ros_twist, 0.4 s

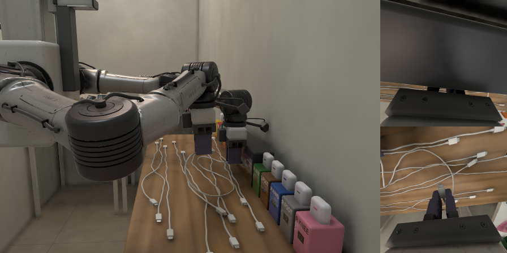R 480 -229 129, 6 0 -100, 1 -100 1, 12. L 592 -77 51, 0 0 -100, 0 -100 0, 15. Base. Camera 392 -935 333, 8 98 -21, 100 -8 1

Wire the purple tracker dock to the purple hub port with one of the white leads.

right_twist: {linear: {x: 0.000, y: 0.000, z: 0.000}, angular: {x: 0.00, y: 0.00, z: 0.00}}
right_gripper: {position: 0.000}
left_twist: {linear: {x: 0.000, y: 0.001, z: 0.000}, angular: {x: 0.00, y: 0.00, z: 0.00}}
left_gripper: {position: 0.030}
cmd_vel: {linear: {x: 0.000, y: 0.000}, angular: {z: 0.000}}
